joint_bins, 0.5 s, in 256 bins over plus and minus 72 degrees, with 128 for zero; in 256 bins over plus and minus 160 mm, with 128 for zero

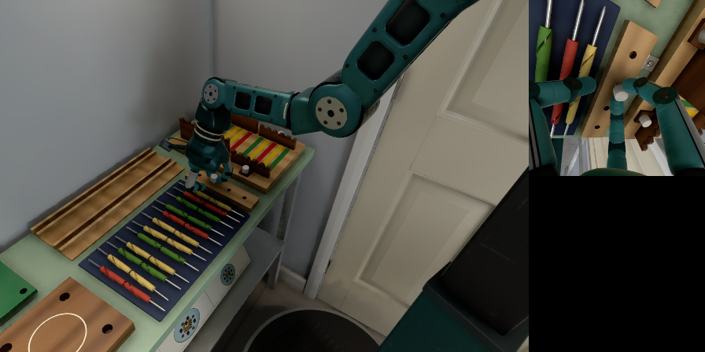R joints -17 13 64 25 -73 82, 449 114 41, 18 -24 -95, 26 -92 28, 29, tips 0 -35 141, 15 8 155, -14 8 155. Torso joints 842. Base. Camera -108 453 653, 54 -50 -67, -60 -79 10

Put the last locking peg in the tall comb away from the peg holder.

128 126 138 127 120 132 25 128 128 128 128 128 128 128 128 128 128 128 128 128
